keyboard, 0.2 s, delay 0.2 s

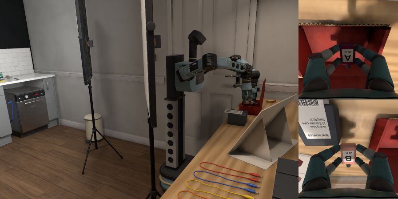R 673 437 1535, 11 99 -7, 51 0 86, 32, tips 19 -24 130, 19 25 130, -19 25 131, -19 -24 131. L 800 509 1753, 0 100 1, 52 0 85, 32, tips 19 22 131, 19 -26 131, -19 -25 131, -19 24 131. Base. Camera 1392, -1 25 97, 100 4 0

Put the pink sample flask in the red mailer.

R> x15 L> d1 f13 x14
